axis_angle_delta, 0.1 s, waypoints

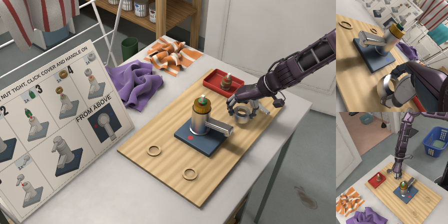R 302 -546 910, 0 0 -100, 98 -18 0, 49, tips 12 9 105, 20 70 106, 6 71 106, -8 34 51, -18 34 46. Base. Camera 427 247 1683, 9 -70 -71, -99 -14 1

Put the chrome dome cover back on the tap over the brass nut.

position: 0.5 0.4 4.3; rotation: 0.85 0.29 0.44 0.1; gripper: 3.4; thumb: 0.1 2.2 -0.3; index: -0.1 -1.2 -0.1; middle: 0.0 -1.1 -0.2; ring: 0.0 0.0 -0.2; little: 0.0 0.0 -0.1
base: 0.0 0.0 0.0
